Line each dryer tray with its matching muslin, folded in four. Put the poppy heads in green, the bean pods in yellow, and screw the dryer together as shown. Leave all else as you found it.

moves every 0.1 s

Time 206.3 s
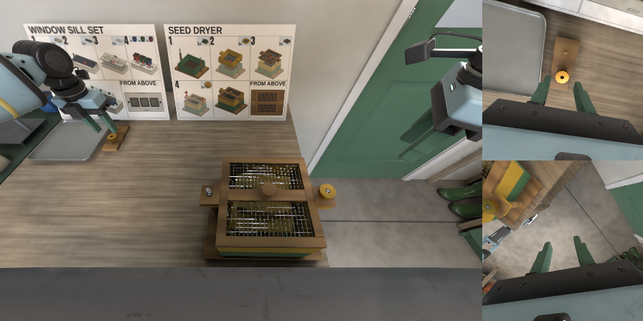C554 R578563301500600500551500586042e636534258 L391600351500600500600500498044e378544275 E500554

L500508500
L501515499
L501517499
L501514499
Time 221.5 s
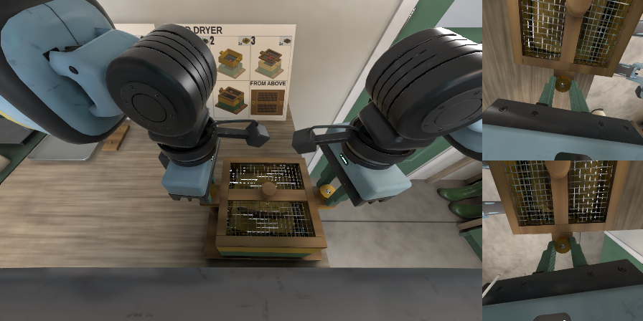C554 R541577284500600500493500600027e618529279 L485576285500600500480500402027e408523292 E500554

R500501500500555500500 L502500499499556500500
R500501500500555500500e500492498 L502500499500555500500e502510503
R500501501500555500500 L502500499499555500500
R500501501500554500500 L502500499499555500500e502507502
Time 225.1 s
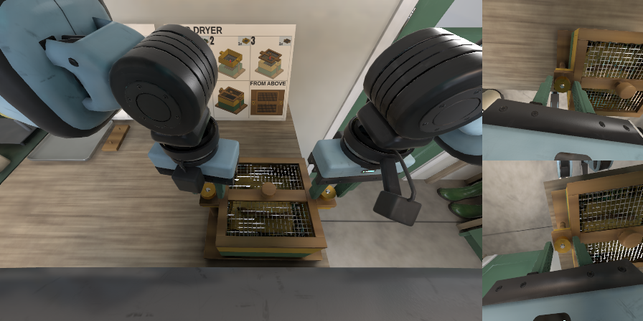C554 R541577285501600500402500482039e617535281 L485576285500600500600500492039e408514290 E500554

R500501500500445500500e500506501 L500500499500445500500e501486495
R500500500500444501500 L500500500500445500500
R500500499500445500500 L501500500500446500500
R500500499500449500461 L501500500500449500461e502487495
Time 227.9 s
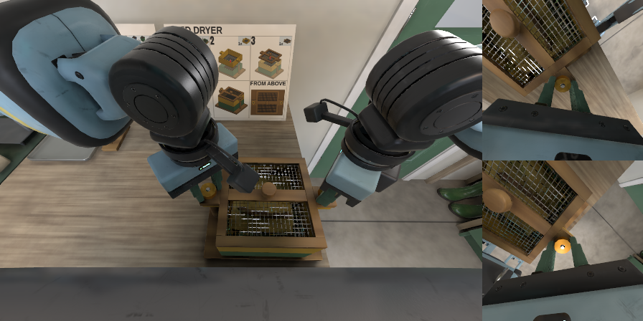C554 R541577284500600500568500573029e618527278 L485577286500600500415500448029e409527294 E500554

R499499501500555500500e499492499 L502499499499555500500
R500499501500555500500 L502499499500556500500
R500499501500555500500e498490498 L502499499500555500500e502507503
R499499501500555500500 L501499499499555500500
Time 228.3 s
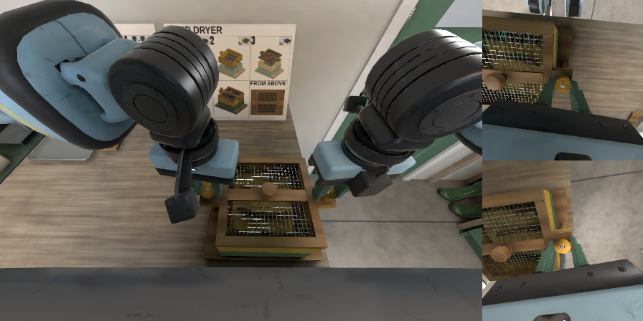C554 R541577284500600500600500499029e618523277 L485576286500600501403500526029e409531294 E500554

R500499500500555500500 L501499499499556500500
R500499500500555500500e499491497 L501499499500556500500e502506500
R500498500500555500500 L501499499500556500500
R500498500500552500515 L501499499500552500515
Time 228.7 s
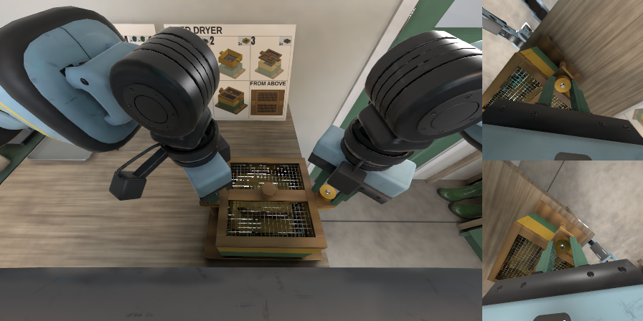C554 R541577284500600500568500427029e618520277 L485577286500600500453500589029e410535295 E500554

R500498500500534500510 L501499500500533500510
R500498500500510500500 L500499500500510500500
R500500500500480500500e500501500 L500500500500480500500
R500500500500457500500 L500500500500457500500e498492499
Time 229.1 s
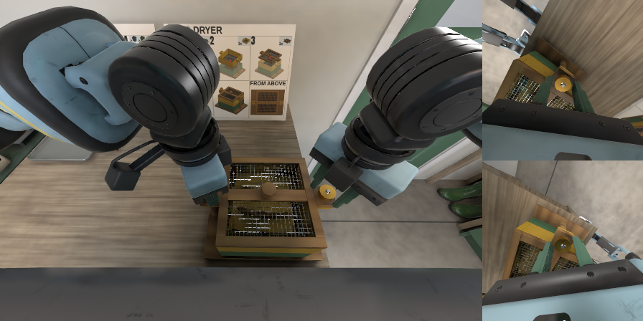C554 R541576285500600500570500428039e618519276 L485576285500600500451500587039e410536295 E500554

R500500500500447500500 L500500500500447500500
R500501500500445500500 L499500500500445500500
R501502500500444500500e500508502 L499501500499444500500e497491499
R500501500500444500500 L500500500500444500500
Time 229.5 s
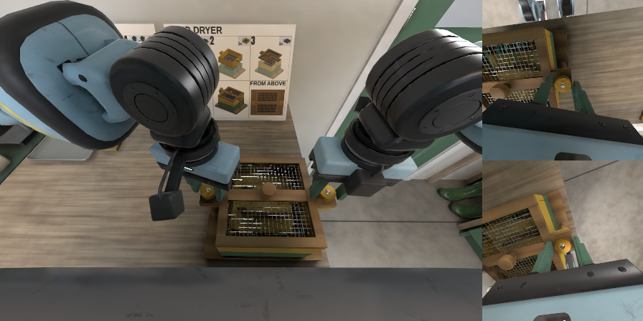C554 R541577285500600500600500502039e618522277 L485577286500600500403500524039e409532294 E500554

R500500500500445500500 L500499500500445500500
R500500500500445500500 L500500499500445500500e498490499
R500500500500444500500 L500500500500444500500
R500500500500445500500e499506502 L500500500500445500500
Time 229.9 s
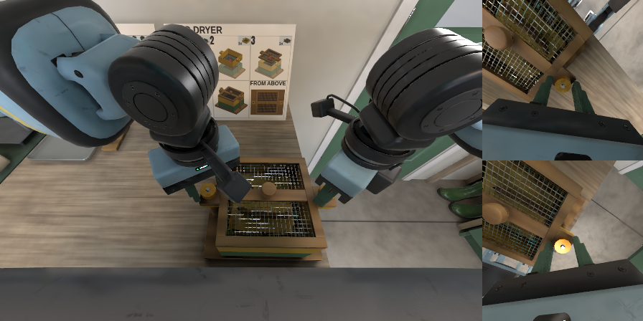C554 R541577284500600500566501575039e618526278 L485576285500600500416500445039e409528294 E500554

R500500500500445500500 L500500500500445500500
R500500500500445500500e499505502 L500500500500445500500e499488497
R500500500501445500500 L500499500500445500500
R500500500501445500500 L500499500500445500500
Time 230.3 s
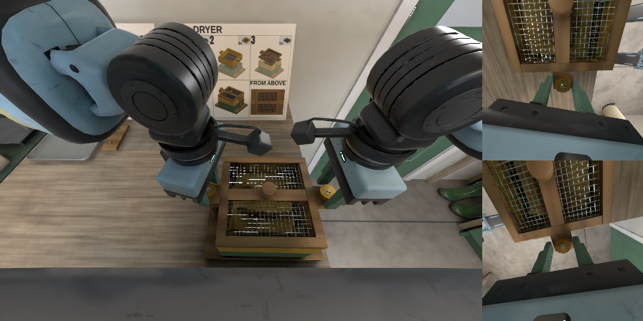C554 R541576284500600500490500600039e618529279 L485576285500600500484500401039e408523293 E500554

R500500500500444500500e499506502 L500500500500445500500
R500500500500445500500 L500500500500445500500
R500500500500445500500 L500500500500445500500e500489497
R500500499500445500500 L500501499500445500500
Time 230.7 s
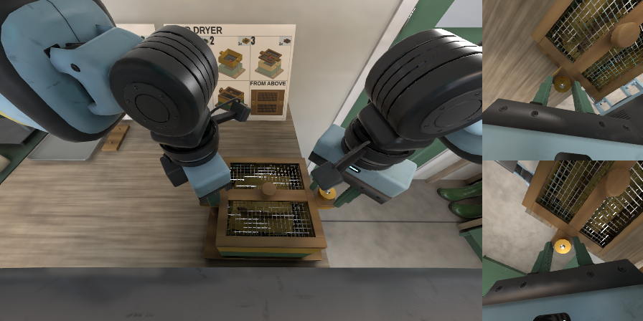C554 R541577284500600499420500560039e617532280 L485576285500600500561500421039e408519292 E500554

R500499500500445500500e499505502 L500500500500444500500e500487496
R500500500500445500500 L500500500500445499500
R500500500500444500500 L500499500500445500500
R500500500500444500500e499506501 L500499500500445500500e501486495
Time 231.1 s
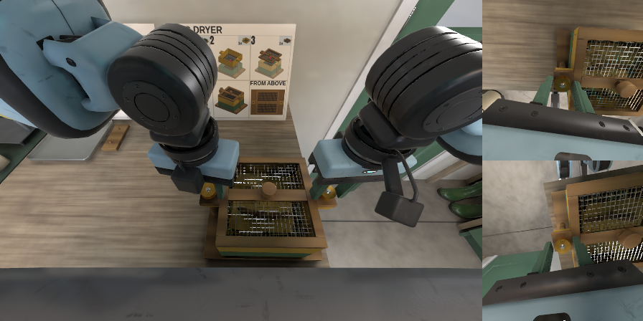C554 R541576284500600499402500482039e617535281 L485576285500600500600500491039e408514290 E500554

R500500501500445500500 L500500500500444500500
R500500500500445500500 L500500499500445500500
R499501500500445500500e499506501 L500500500500445500500e501487495
R499501500500448501500 L500500500500448500500
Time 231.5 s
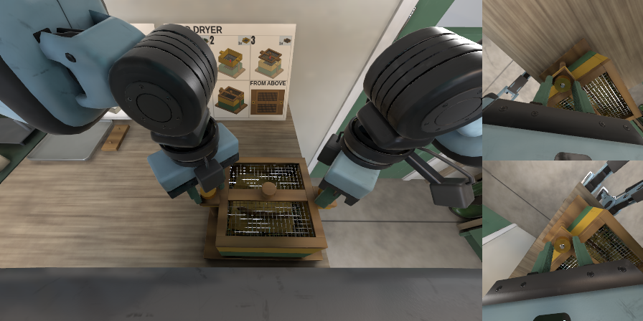C554 R541577284500600500446500416039e616538281 L485576285500600500574500567039e409509288 E500554

R500500500500468500500 L500499500500468499500
R500500500500489500500 L500500500500489499500
L500500500500498500500
R500500500500500500461 L500500500500500500461
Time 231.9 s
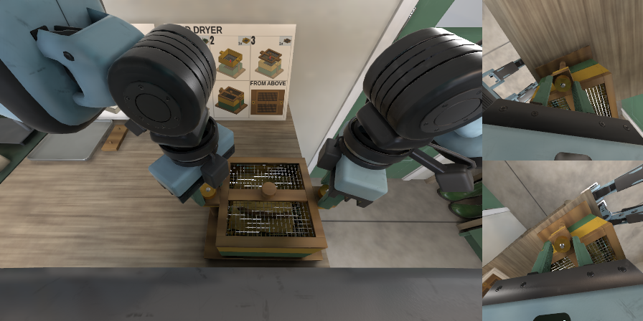C554 R541577285500600500463500407038e616539282 L485576285500600500560500580039e409507287 E500554

hold
hold
hold
hold
hold
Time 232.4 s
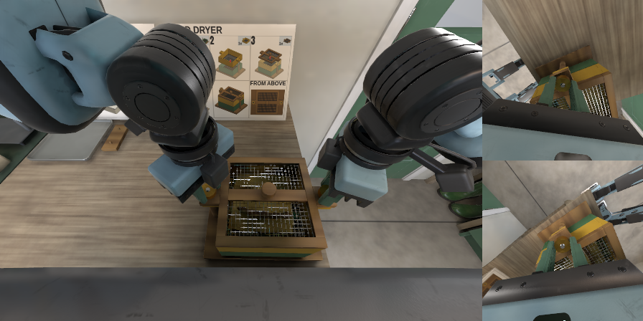C554 R541577285500600500463500407028e616539282 L485576285500600500560500580027e409507287 E500554

R500500500500523500500 L500500500500523500500e500502501
R500500500500546500500 L500500500500546500500
R500500500500555500500e502492498 L500500500500555500500
R500499500500556500500 L500500501500556500500
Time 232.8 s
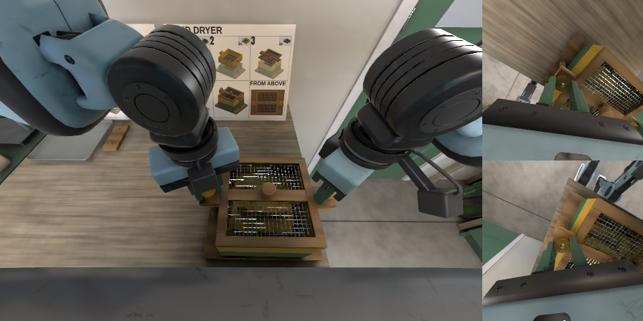C554 R541577285500600500415500448028e616537281 L485576285500600500596500528027e409510288 E500554

R500499500500556500500 L500500501500556500500
R500499500500556500500e501492498 L501500501500556500500e500511504
R500499500500556500500 L501500501500556500500
R499499500500555500500 L501500501500555500500
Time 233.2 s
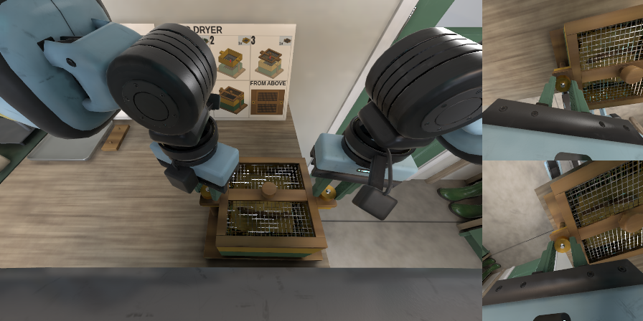C554 R541577285500600500404500529028e617534280 L485576285500600500585500447027e408516290 E500554

R499499500500556500500e499490499 L501500501500556500500
R499499499500555500500 L501500501500555500500e500509503
R499499499500555500500 L501500501500555499500
R499499500500556500500 L502500501500556499500
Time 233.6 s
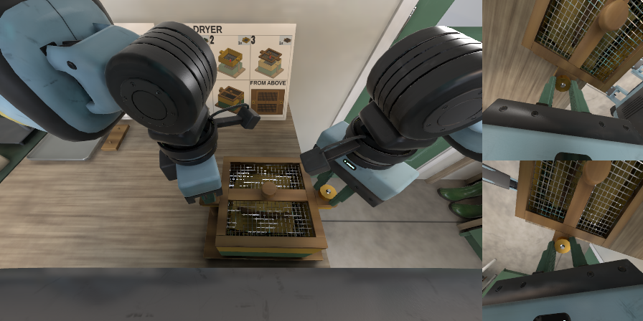C554 R541576284500600500456500590027e617530279 L485576285500600500519500402027e408520292 E500554

R500499500500556500500e500493499 L502500500500556499500e501511503
R500499500500556500500 L502500500500556499500
R500499500500556500500e500491498 L501500500500556499500
R500499500500556500500 L501500499500556500500e500508502
